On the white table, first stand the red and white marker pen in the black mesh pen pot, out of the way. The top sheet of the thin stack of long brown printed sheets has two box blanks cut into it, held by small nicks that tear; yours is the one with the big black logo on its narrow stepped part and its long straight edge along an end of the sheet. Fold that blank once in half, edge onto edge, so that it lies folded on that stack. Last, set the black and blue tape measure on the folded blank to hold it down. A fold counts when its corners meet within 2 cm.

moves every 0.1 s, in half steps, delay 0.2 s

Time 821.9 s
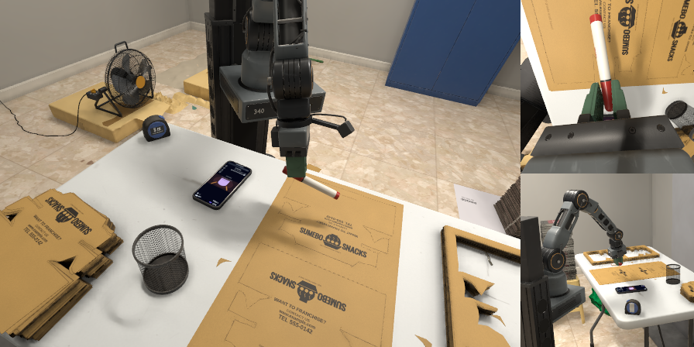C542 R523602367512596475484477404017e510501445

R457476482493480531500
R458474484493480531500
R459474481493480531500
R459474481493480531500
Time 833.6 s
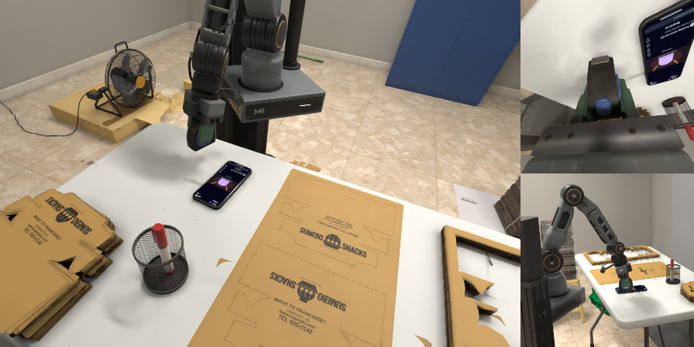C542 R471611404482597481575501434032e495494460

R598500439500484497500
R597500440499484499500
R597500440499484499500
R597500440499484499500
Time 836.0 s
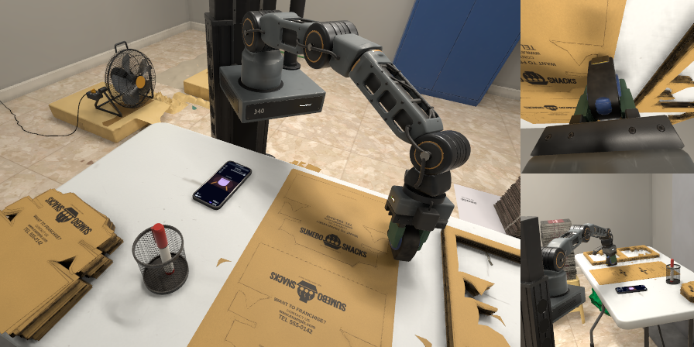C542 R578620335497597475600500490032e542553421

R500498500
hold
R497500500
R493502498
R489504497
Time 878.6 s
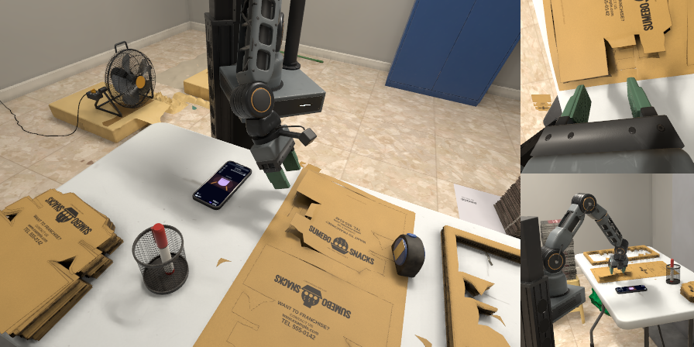C542 R525613376541589483457502410054e505505440

R569508526518502535500
R574520528516502536500
R578528530515502535500
R568530525513502526500
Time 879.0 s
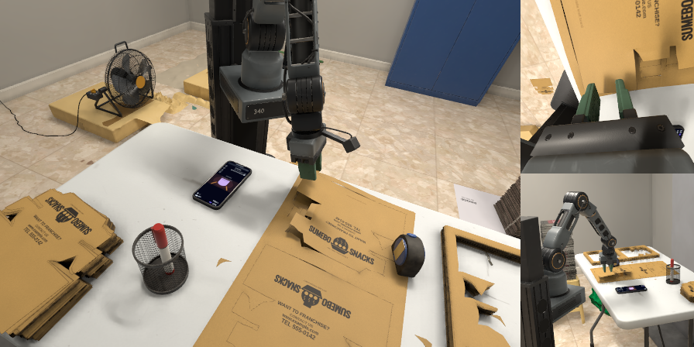C542 R540615382516599494456502410020e518505441

R551526518509502519500
R528516510507502510500
hold
R499500499500500500500
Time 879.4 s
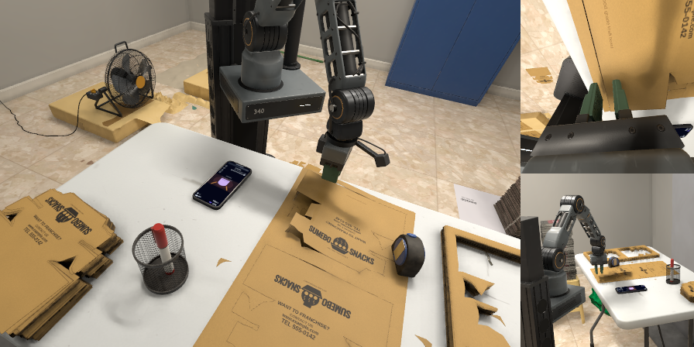C542 R552621386500600501455501411020e528510439

hold
hold
R497520497
R496538496
R496544496
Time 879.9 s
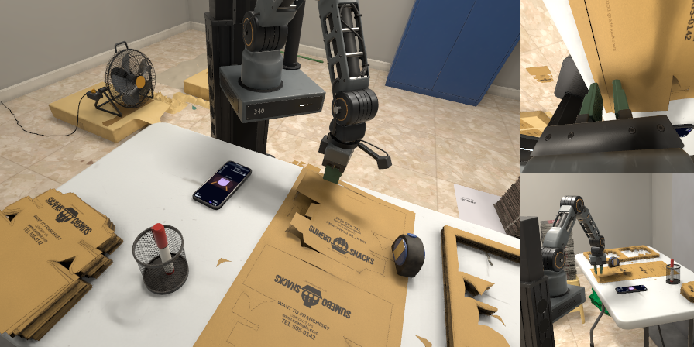C542 R552621386500600501455501411020e528511438

R499536499
R500522500
hold
hold
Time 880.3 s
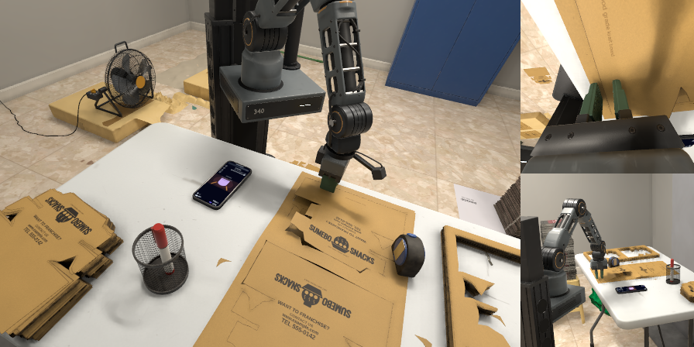C542 R551629385500600501455501411020e530515435

hold
R499512501
R499518501
R500524503
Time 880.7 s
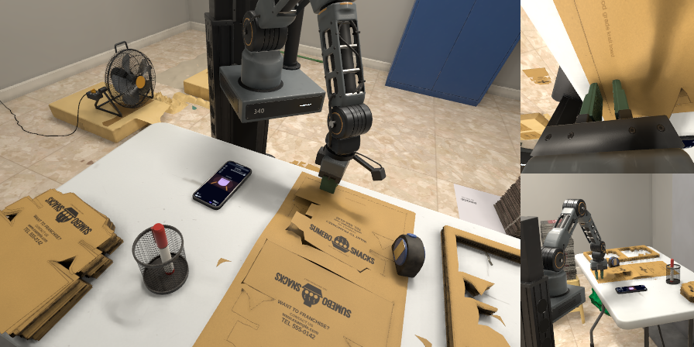C542 R551629385500600500455500411020e530515435

R500530503
R500532503
hold
hold
R500534503501500499517
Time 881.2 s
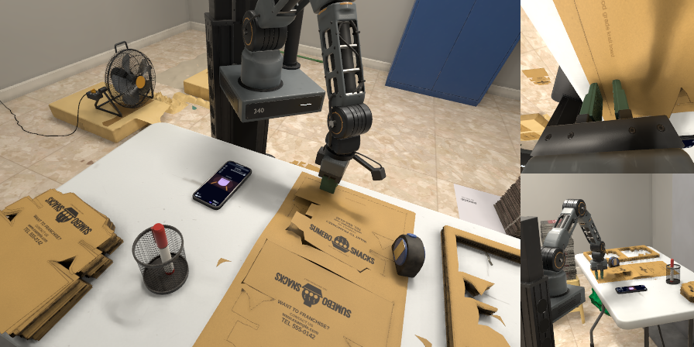C542 R551629385500600500455500411020e530515435

hold
hold
hold
hold
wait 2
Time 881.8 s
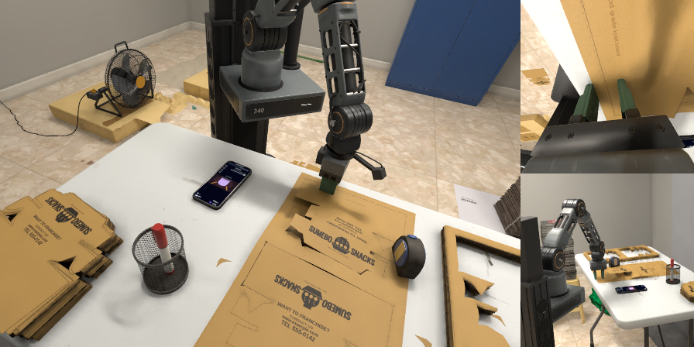C542 R552629386500600499455499411035e530515435

R497532500506500497500
hold
hold
hold
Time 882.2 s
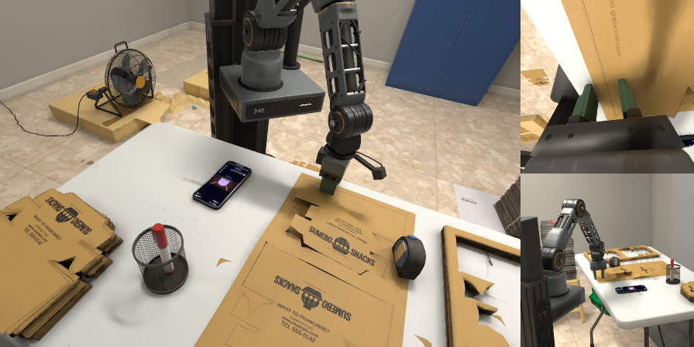C542 R552629385499600499455499411036e530515435

R496512498
R496494493
R494482481503498497500
R493476474501496499500
R495484480501498499497
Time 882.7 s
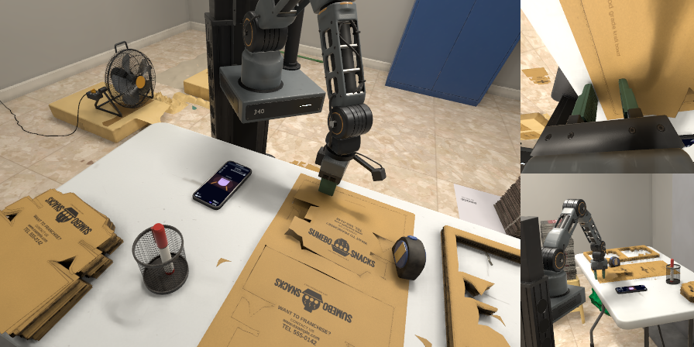C542 R551627383500600500455500410037e529515435

R498496491
hold
R501500501
R500500500
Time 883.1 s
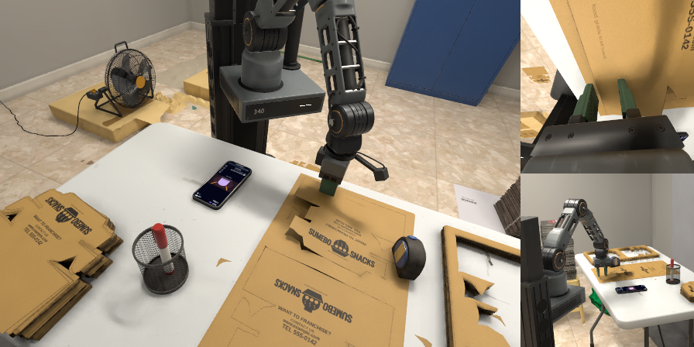C542 R550625381501600501456501410034e528515435

hold
R500502500
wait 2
R489472497496498496540
R475444490495498488540
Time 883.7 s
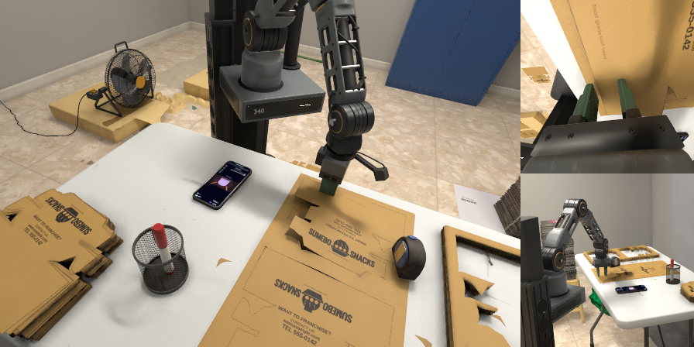C542 R550625381501600501456501410034e528515435

R451442482491500478540
R432460475487500471540
R421478472485498468540
R419490473485498468540
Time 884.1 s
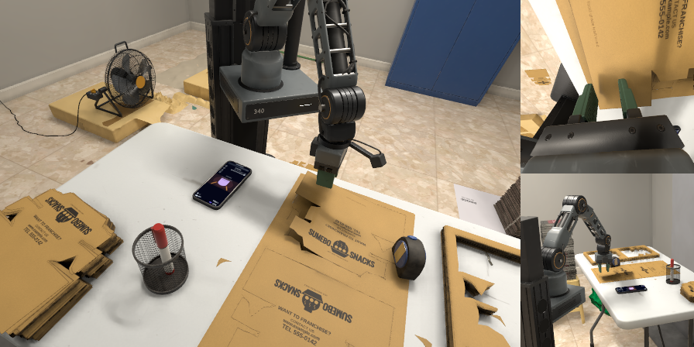C542 R543616378512599496457501410044e518507439

R421500472485498468536
R424506472485498468500
R433528474486498470500
R448548475486498472500
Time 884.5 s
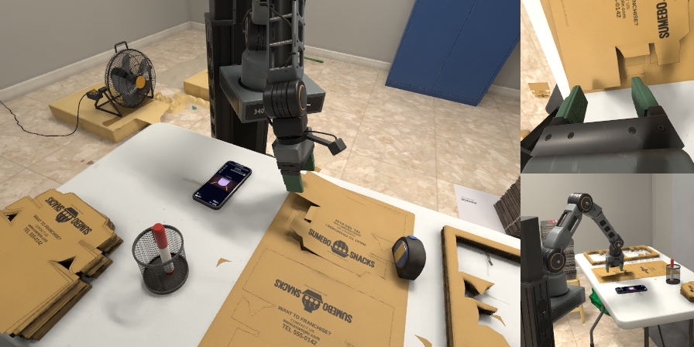C542 R526614373536592485458502409080e505507437

R467556481490498480500
R484550488494500487500
R495530494
R499510499
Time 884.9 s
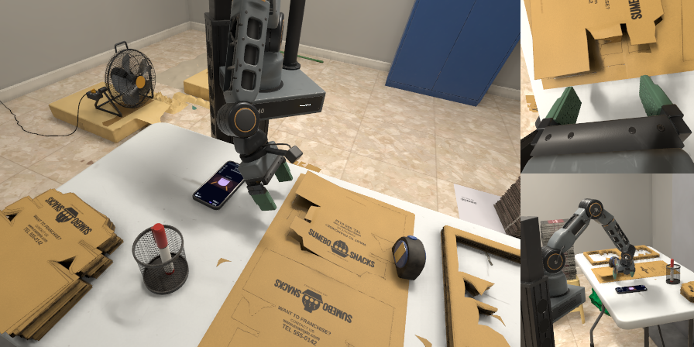C542 R516623368552583479460502409094e497517429

hold
hold
R522500488499502496500
R544498480496506493500
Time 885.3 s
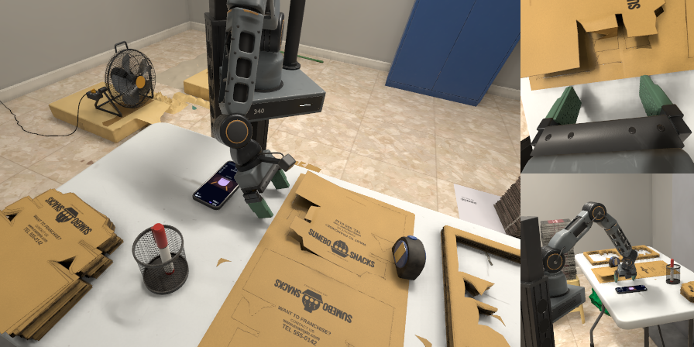C542 R515626367553582478459502409094e497518428

R545498478495506488500
R536496484492502483500
R532492485490500480500
R533486483490500480500
